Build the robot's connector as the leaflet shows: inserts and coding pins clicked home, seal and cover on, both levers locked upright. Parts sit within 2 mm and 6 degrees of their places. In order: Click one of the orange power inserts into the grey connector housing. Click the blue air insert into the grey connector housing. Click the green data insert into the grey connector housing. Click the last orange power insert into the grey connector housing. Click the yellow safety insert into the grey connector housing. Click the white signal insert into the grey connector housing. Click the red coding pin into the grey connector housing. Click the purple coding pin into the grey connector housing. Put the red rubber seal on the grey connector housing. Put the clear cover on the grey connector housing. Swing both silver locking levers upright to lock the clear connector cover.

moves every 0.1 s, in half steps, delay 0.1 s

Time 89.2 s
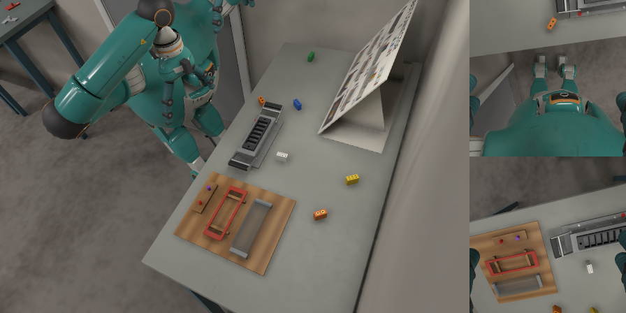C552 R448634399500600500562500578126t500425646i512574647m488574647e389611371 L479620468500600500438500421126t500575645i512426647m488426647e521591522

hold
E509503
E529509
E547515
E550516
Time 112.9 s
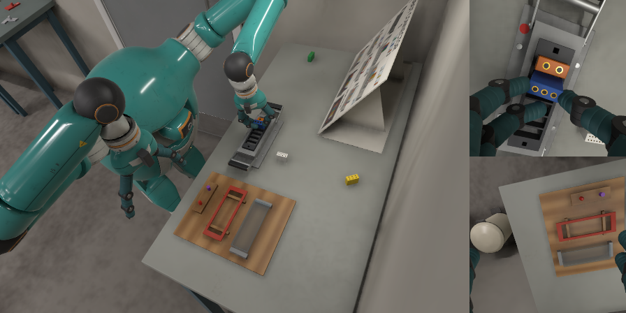C552 R436634338500600500559500581126t500425646i512574647m488574647e377611308 L489681418512599510597490479017t500518644i512476647m488492642e513601476

L492500496
L495500498499500503500
L501500502494500507500
L504502505490498512500
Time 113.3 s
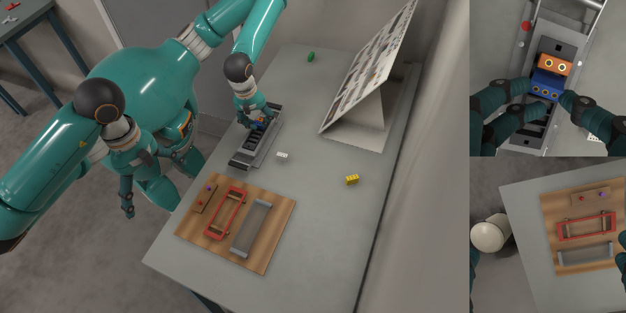C552 R436634338500600500559500581126t500425646i512574647m488574647e377611308 L488682417511599510597491479017t500519645i512477647m488492642e513601475

L505504507485498518500
L510508509481498524500
L510512511481500524500
L507514506487500516500
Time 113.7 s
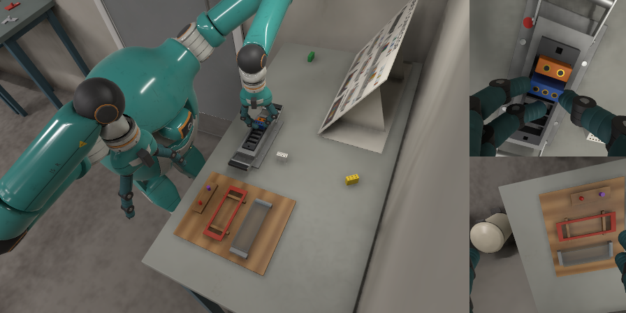C552 R436634338500600500559500581126t500425646i512574647m488574647e377611308 L489683418496600498598503481017t500519645i512477647m488492642e515606487

L503512501496500506500
L500512500
L501514502
L501514502e499498496
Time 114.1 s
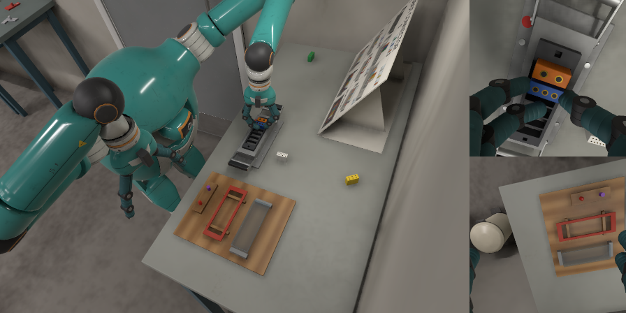C552 R435634338500600500559500581126t500425646i512574647m488574647e377611308 L490684419492599494598507480017t500518644i512477647m488492642e515610492

L501512502
L500504500
L500496500
L500496500
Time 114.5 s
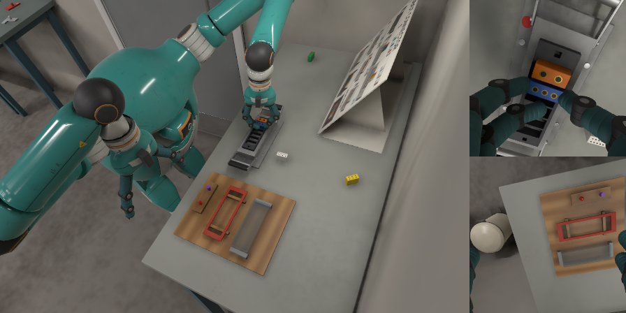C552 R435634338500600500559500581126t500425646i512574647m488574647e377612308 L490684419492599494598507481017t500518644i512477647m488492642e515609492

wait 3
Lt500490497i500516495m500501500
Lt500497499i500506499m500501500
L500498500t500501500i500499500m500499500
Lt500502500i500498500m500497500
Lt500503500i500497500m500495501
Lt500504500i500496500m500495501
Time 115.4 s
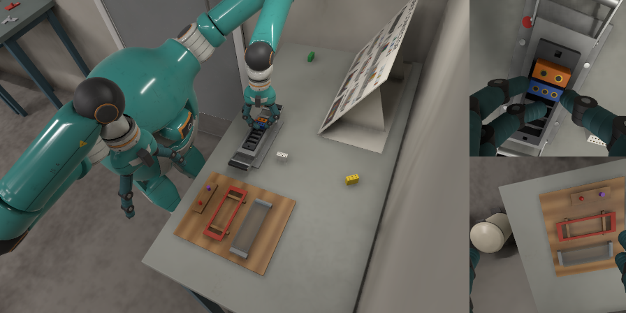C552 R436634338500600500559500581126t500425646i512574647m488574647e377612308 L490684419492599494598507480020t500520645i512475647m488492642e515609492

Lt500510500i500491499m500484503
Li500495499m500483503
Lt500507500i500498499m500485503
Lm500491502
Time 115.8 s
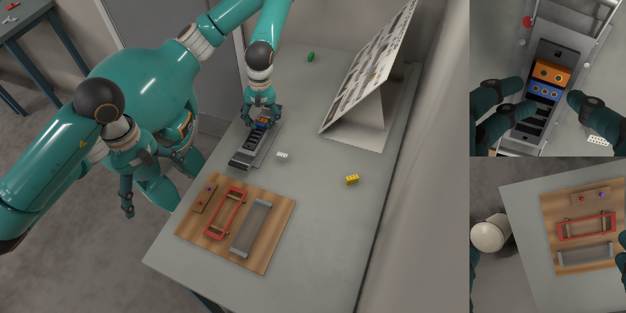C552 R436634338500600500559500581126t500425646i512574647m488574647e377612308 L490684419492599494598507480040t500530645i512468647m488476645e515609492

L500496500m500495501
L501470502
L504442505500498500500t500501500
L511432519500490500500
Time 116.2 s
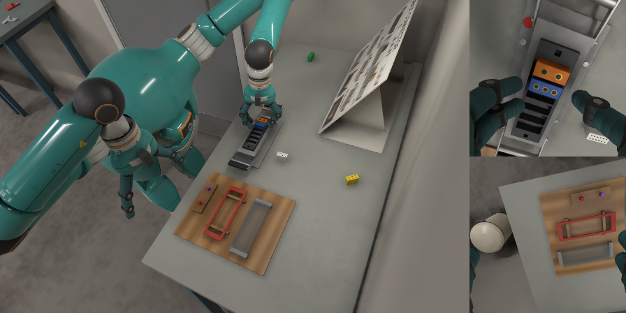C552 R436634338500600500559500581126t500425646i512574647m488574647e377612308 L490681419492599494598507481045t500531645i512469646m488470646e514608493

L520440535502482499500t500504500i500497500m500496500
L532462557502474499500
L542484574504468499500e477520581
L547496581503464497500
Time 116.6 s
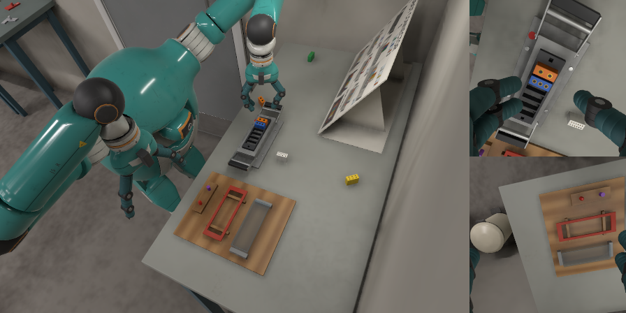C552 R435634338500600500559500581126t500425646i512574647m488574647e377612308 L495668429493600493600506496051t500535645i512467646m488467646e509609509

L549500580503464497500
L549502580504464499500
L550500577501462497500
L548500578501462497500
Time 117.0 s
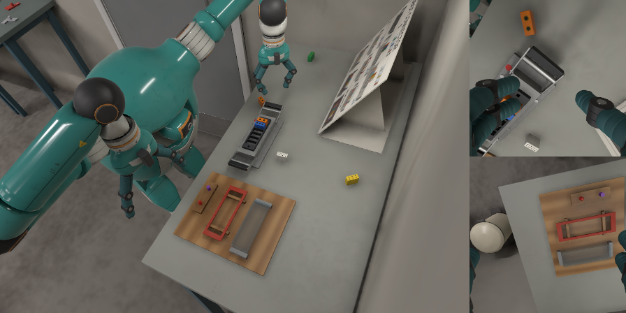C552 R436634338500600500559500581126t500425646i512574647m488574647e377611308 L505668444496600494598505520052t500535645i512466646m488466646e504616522

L550500582503462497500
L550498582503464497500
L550498582501464497500
L551500581499464498500
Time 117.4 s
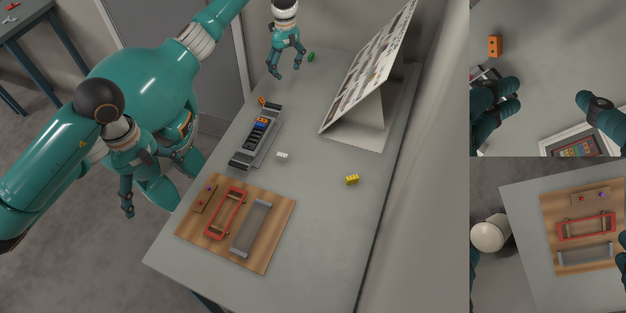C552 R436634338500600500559500581126t500425646i512574647m488574647e377611308 L517668464500600494586503550052t500535645i512466646m488466646e493628538

L551502581501462497500
L551502581501462497500
L551502581501464497500e470524524
L549498580499464496500e475524518
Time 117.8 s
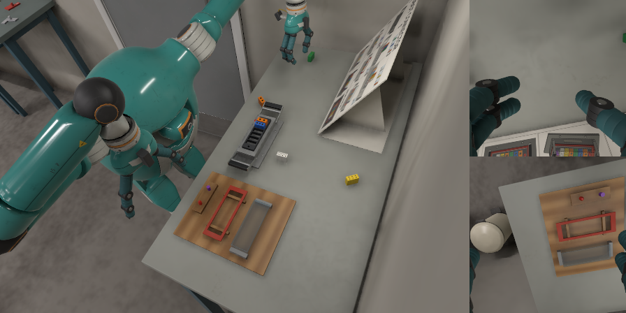C552 R436634338500600500559500581126t500425646i512574647m488574647e377611308 L527668480503600493571503570052t500535645i512466646m488466646e486632544

L548496578499464496500
L548500578499462498500
L545500575499464498500
L540502566499470496500
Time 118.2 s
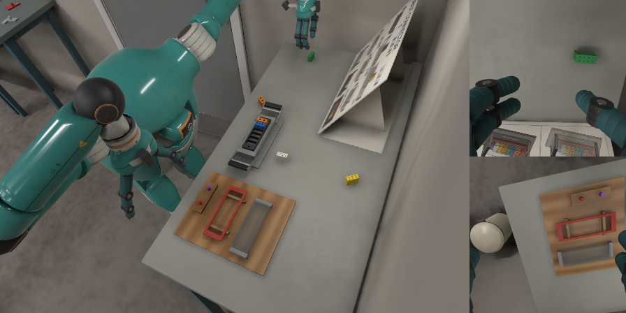C552 R435634338500600500559500581126t500425646i512574647m488574647e377612308 L538668498506600493549503587052t500535645i512466646m488466646e481635547

L532504552499476496500
L518516532501486497500
L507526514502494499500
L503524503
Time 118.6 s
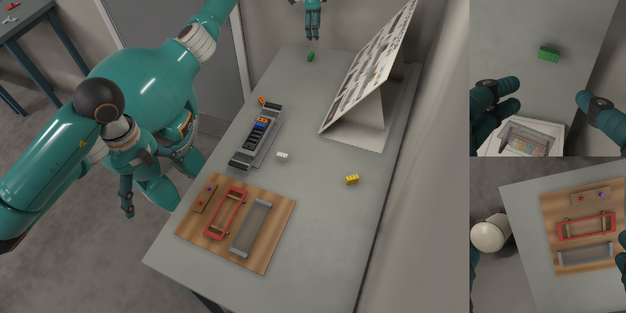C552 R436634338500600500559500581126t500425646i512574647m488574647e377612308 L544670509509599494532503595052t500535645i512466646m488466646e478635549

L500518500
hold
L500502500
hold
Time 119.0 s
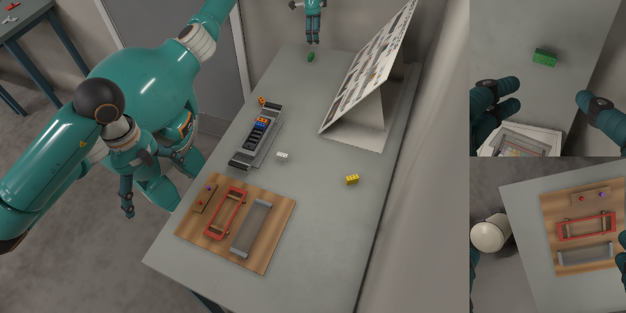C552 R436634338500600500559500581126t500425646i512574647m488574647e377612308 L545674510509599494532503595052t500535645i512466646m488466646e477635549

hold
L497524497
L494546496
L492560496500498500500
L492562496t500496500i500504500m500504500e488510507
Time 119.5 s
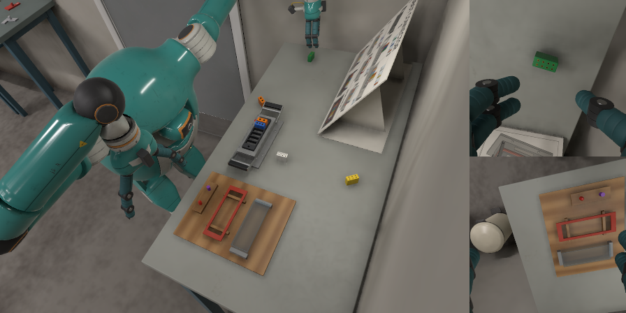C552 R436634338500600500559500581126t500425646i512574647m488574647e377612308 L544679509509599494532503595052t500535645i512466646m488466646e476635550

L496552500t500497500i500502500m500502500e491512505
L498538501t500492499i500506499m500506499
L498524501t500499500i500501500m500501500
L498512501t500492499i500506499m500506499
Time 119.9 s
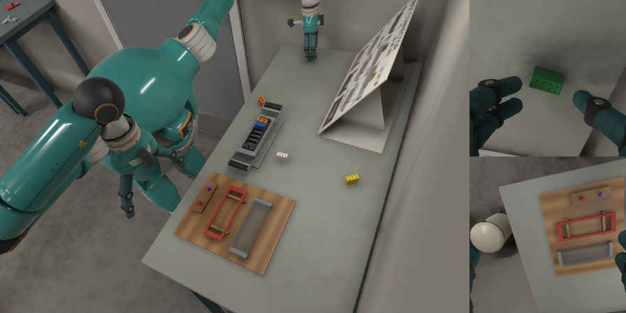C552 R436634338500600500559500581126t500425646i512574647m488574647e377611308 L543690509509599494531503595046t500532645i512469646m488469646e474637551

L500504500t500501501i500500501m500500501
hold
Lt500498501i500502501m500502501
Lt500488500i500512500m500512500
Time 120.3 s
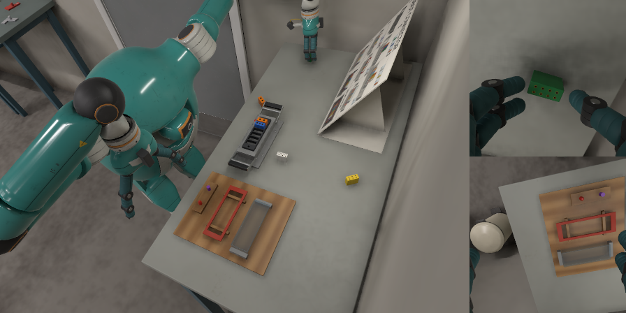C552 R436634338500600500559500581126t500425646i512574647m488574647e377611308 L543691509509599494531503595042t500530645i512471647m488471647e474637551

hold
L500500500t500489500i500512500m500512500
Lt500497499i500503499m500501499
Lt500491496i500508497m500503498
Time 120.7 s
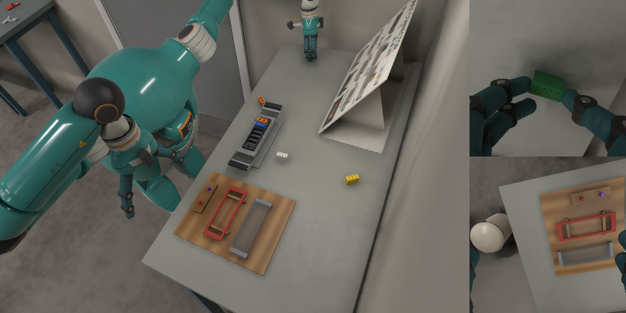C552 R436634338500600500559500581126t500425646i512574647m488574647e377611308 L543691509509599494531503595024t500521646i512477648m488483647e474637551

Lt500485492i500513494m500507496
Lt500485493i500514494
Lt500485494i500519494m500509497
Lt500487496m500505499
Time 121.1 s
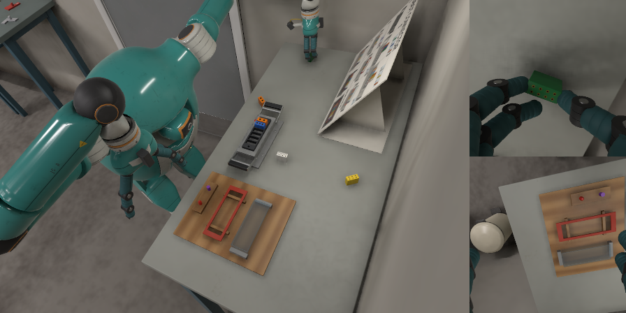C552 R436634338500600500559500581126t500425646i512574647m488574647e377611308 L543691509509599494531503595018t500517644i512475647m488489643e474637551

L500498500t500488496
L500490500i500521493
L500480500
L499470498
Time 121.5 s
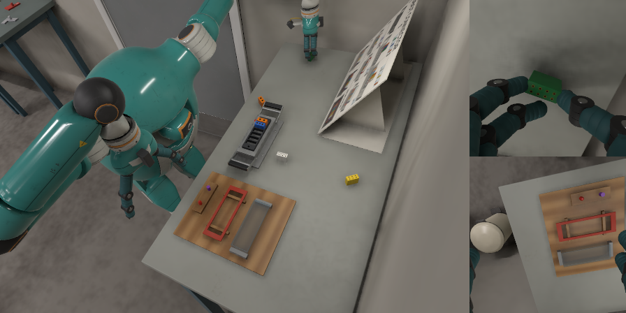C552 R436634338500600500559500581126t500425646i512574647m488574647e377611308 L543690509509599494531503595016t500517644i512475647m488493643e474637551

L499468498
L500480500
hold
hold
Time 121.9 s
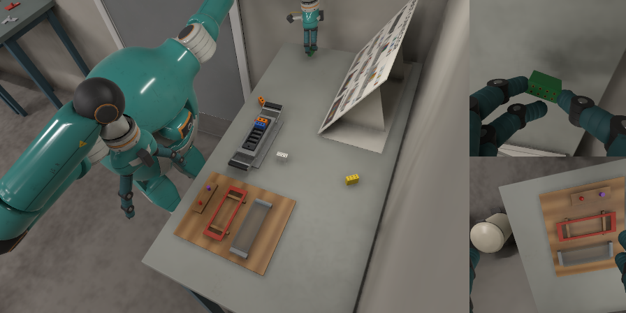C552 R436634338500600500559500581126t500425646i512574647m488574647e377611308 L543685509509599494531503595016t500517644i512475647m488493643e474636550

hold
L487498477502510499500
L472494453504520499500e506504498
L463490435506528498500e513502495
L456490422506532498500e522494490
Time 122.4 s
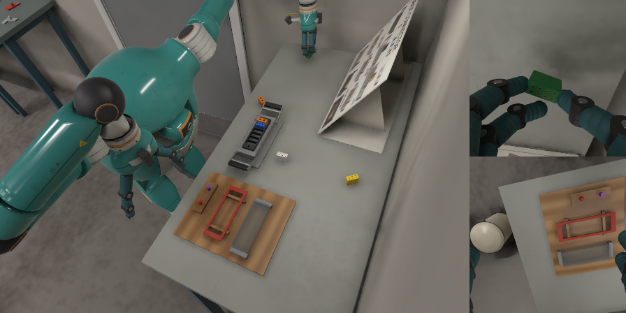C552 R436634338500600500559500581126t500425646i512574647m488574647e377612308 L540684504509599495538501592016t500517644i512475647m488493643e475636550

L450490418506534500500e527488486
L446492418508536499500e534486481
L448492417508536499500e540482477
L450492416506536500500e548474467
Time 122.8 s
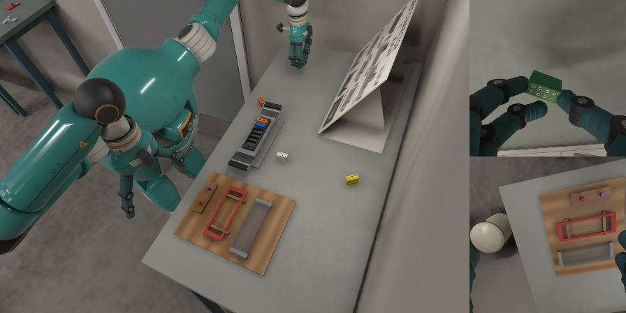C552 R436634338500600500559500581126t500425646i512574647m488574647e377612308 L530682487510600499560495580016t500517644i512475647m488493643e481634547

L452492416507536502500e554472461
L454490417507536502500
L453490419507536502500
L453486419507536502500
